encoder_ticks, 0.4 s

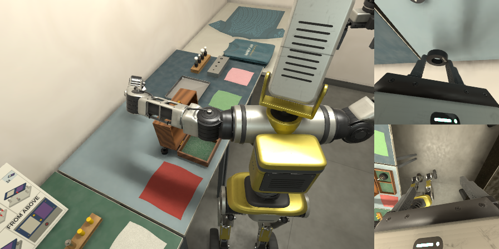R joints -9 137 37 90 -42 106 -153, 351 -306 468, 0 0 -100, -1 -100 0, 110. L joints 88 69 -112 56 -95 43 36, 510 651 74, 38 33 -86, -65 76 0, 48. Torso joints 460. Base. Camera -460 224 910, 68 9 -73, 7 -100 -6
1942,3602,2468,3073,1574,3256,312,110,3048,2835,769,2690,965,2539,2457,48,460,0,0,2048

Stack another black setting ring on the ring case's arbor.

1943,3602,2468,3073,1574,3256,312,110,3183,2927,807,2869,860,2703,2508,38,460,0,0,2048
